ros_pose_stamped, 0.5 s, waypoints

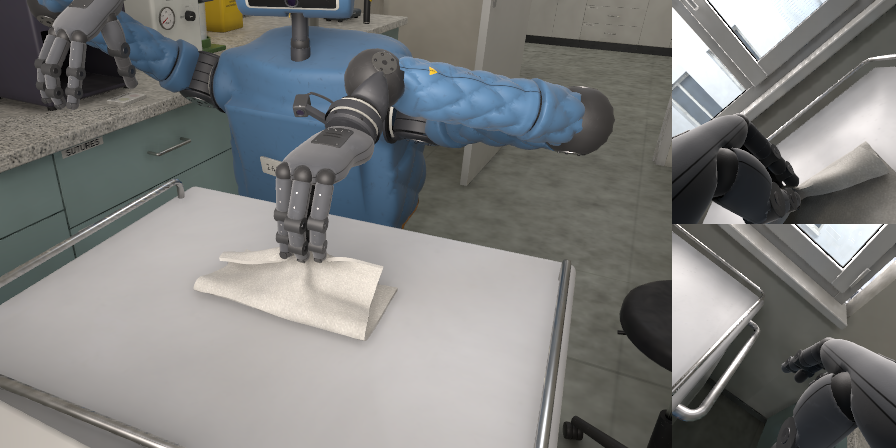R 554 -100 1067, 0 0 -100, 100 0 0, 96, tips 17 -13 122, 29 106 124, 6 107 125, -18 107 121. L 672 293 978, 37 2 -93, -93 -4 -38, 0, tips 16 -34 124, 24 -52 125, 6 -50 125, -13 -48 121. Camera 1128 570 1282, -79 -40 -46, -46 89 2
right_pose: {position: {x: 0.5542, y: -0.1001, z: 1.0668}, orientation: {x: -0.707, y: -0.707, z: 0.001, w: 0.000}}
right_gripper: {position: 0.0960}
right_thumb: {thumb_x: 0.0168, thumb_y: -0.0127, thumb_z: 0.1219}
right_index: {index_x: 0.0291, index_y: 0.1059, index_z: 0.1235}
right_middle: {middle_x: 0.0056, middle_y: 0.1070, middle_z: 0.1246}
right_ring: {ring_x: -0.0180, ring_y: 0.1068, ring_z: 0.1211}
left_pose: {position: {x: 0.6718, y: 0.2928, z: 0.9781}, orientation: {x: -0.708, y: 0.680, z: -0.131, w: 0.139}}
left_gripper: {position: 0.0004}
left_thumb: {thumb_x: 0.0164, thumb_y: -0.0344, thumb_z: 0.1240}
left_index: {index_x: 0.0239, index_y: -0.0523, index_z: 0.1254}
left_middle: {middle_x: 0.0056, middle_y: -0.0503, middle_z: 0.1254}
left_ring: {ring_x: -0.0126, ring_y: -0.0478, ring_z: 0.1214}

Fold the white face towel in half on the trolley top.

right_pose: {position: {x: 0.5546, y: -0.1009, z: 1.0656}, orientation: {x: -0.707, y: -0.707, z: 0.001, w: 0.000}}
left_pose: {position: {x: 0.6699, y: 0.2922, z: 0.9765}, orientation: {x: -0.708, y: 0.681, z: -0.129, w: 0.136}}
left_gripper: {position: 0.0000}
left_thumb: {thumb_x: 0.0184, thumb_y: -0.0503, thumb_z: 0.1187}
left_index: {index_x: 0.0228, index_y: -0.0414, index_z: 0.1215}
left_middle: {middle_x: 0.0056, middle_y: -0.0455, middle_z: 0.1230}
left_ring: {ring_x: -0.0122, ring_y: -0.0487, ring_z: 0.1214}
